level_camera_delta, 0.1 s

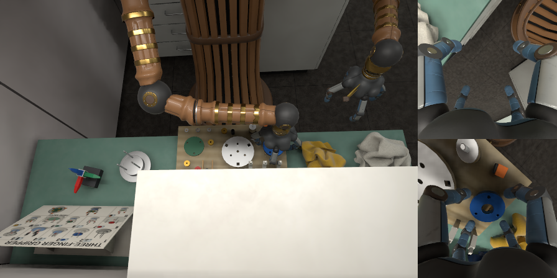R 156 1073 348, 0 100 -1, 98 0 -20, 103, tips 0 -62 179, 62 0 179, 0 61 179, -61 0 179. L 457 1016 515, 0 100 0, -100 0 2, 150, tips 0 85 179, 85 0 179, 0 -84 179, -84 0 179. Base. Camera 1125, -10 94 34, 99 10 0

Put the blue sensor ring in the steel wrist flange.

R500511500500500500501t500499500i501500500m500501500r499500500 L500500500500500500501t500500500i500500500m500500500r500500500 B500500500
